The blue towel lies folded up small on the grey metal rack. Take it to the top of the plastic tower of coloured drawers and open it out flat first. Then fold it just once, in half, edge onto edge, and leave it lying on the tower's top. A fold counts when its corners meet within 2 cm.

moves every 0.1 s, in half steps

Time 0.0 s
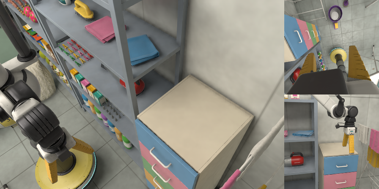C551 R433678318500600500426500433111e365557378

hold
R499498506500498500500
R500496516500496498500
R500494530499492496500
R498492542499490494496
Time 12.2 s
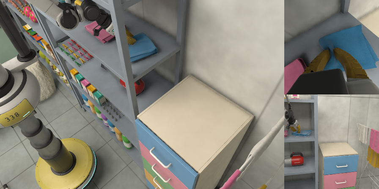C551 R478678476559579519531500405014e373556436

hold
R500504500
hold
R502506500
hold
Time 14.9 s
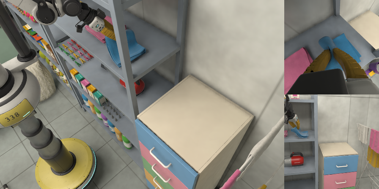C551 R464663464558579520532500405008e353544425

R477478475
R477480477
R479480479
R482482481
R484484484
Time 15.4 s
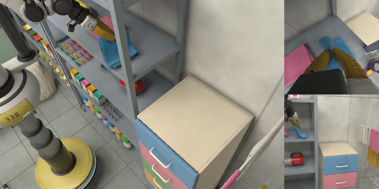C551 R458657458558579520532501405008e343541421

R488490486
R491494489
hold
hold
hold
hold
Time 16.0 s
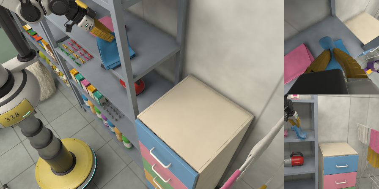C551 R457656456558579520531500405008e340541420

R495494495
R491488491
R486484486
R484480484
R481476477
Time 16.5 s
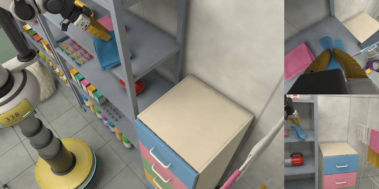C551 R454652453558579520532501405008e334540418

R477472473
R474468466500500500500
R473468462
R473472460
R475474458
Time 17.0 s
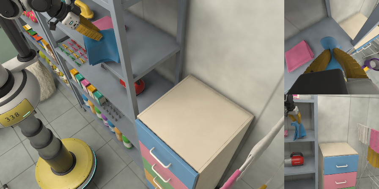C551 R447644443558579520532501405008e319539414

R477478459
R480484457
R484486455498500500500
R485488449498498500500
R487488444500496500500
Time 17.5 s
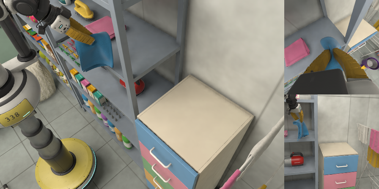C551 R442640431558579521533500406008e308540414

R492490440500496500500
R498492439
R500494439498498500500
R504496440498496500500
R510496443
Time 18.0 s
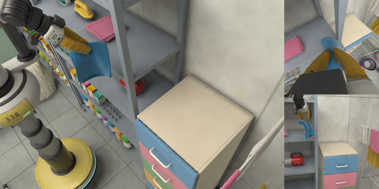C551 R441638415557579523537500407008e307540418

R515498448500496500500
R519498450498494502500
R521498450498494500500
R523500449498494500500
R527502449500494500500
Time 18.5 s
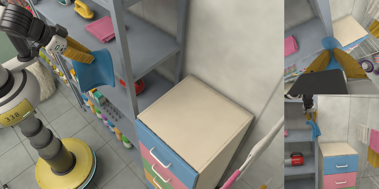C551 R447638401556579526542500409008e317539417

R529502449500494502500
R531500450498494500500
R531498452498494500500
R533498452500494500500
R534500454500494500500
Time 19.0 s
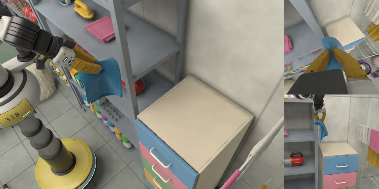C551 R455638388554579529547501411008e331539412

R536500454498494500500
R538500455498494500500
R538500459498492500500
R540500461500494500500
R544498461500494500500
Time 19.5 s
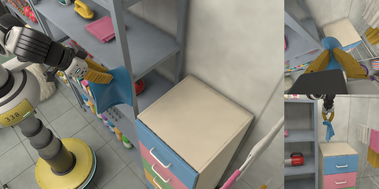C551 R465638376552579532552501414008e343542404

R547498466498494498500
R550498470498494498500
R554498473500494500500
R556496475500494500500
R558496478500494498500
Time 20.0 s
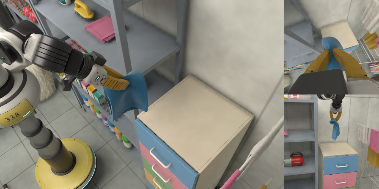C551 R478637369550579534556501417008e356547397

R559494482498494498500
R559492484498494498500
R556494487500494500500
R554494491500494498500
R551494493500494498500
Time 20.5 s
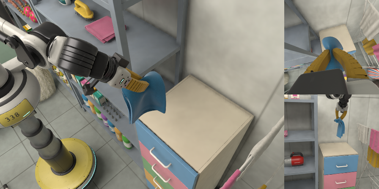C551 R495635365548579537561500421008e368554391

R547494496500494498500
R548494500
R550494503498496498500
R554494507
R555496511500496500500
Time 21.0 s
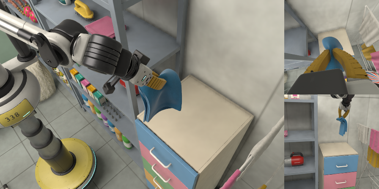C551 R508634366547579539564500423008e378561388

R558496516
R558498518500496498500
R552498519
R544496516500498498500
R536494517500498498500
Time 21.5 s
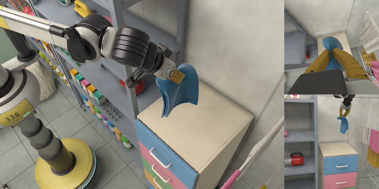C551 R522633370546580540566500425008e389572387

R530496516
R522498515500498498500
R515500510
R508500503
R502500500500498500500
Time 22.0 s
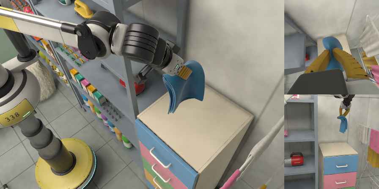C551 R526633372546579541566500425008e393576387

hold
hold
hold
hold
hold
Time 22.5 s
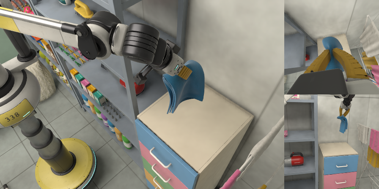C551 R526633372546579541567500425008e393577387

hold
hold
hold
hold
hold
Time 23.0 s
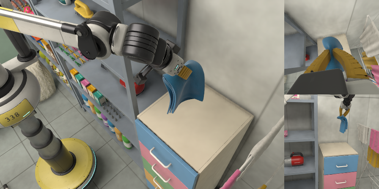C551 R526633373546579541567500425008e393577387

hold
hold
R500506500e500508500
R500516500e500518500
R500528500e500530500
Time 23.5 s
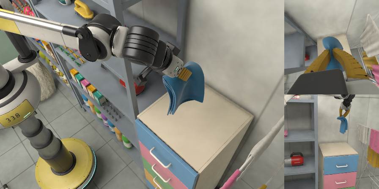C551 R526635373546579541567500425008e393578387

R500540500e500540500
R500550500e500544500
R500550500e502544500
R500548500500498500500e502544500
R500540500e502542500
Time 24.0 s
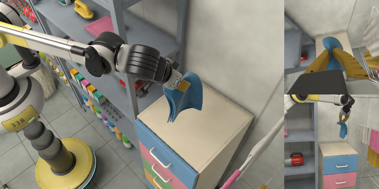C551 R526648373545579541567500426008e394589387

R500536500e500538500
R500534500e500536500
R500536500e500536500
R500532500e500536500
R500538500e498538500
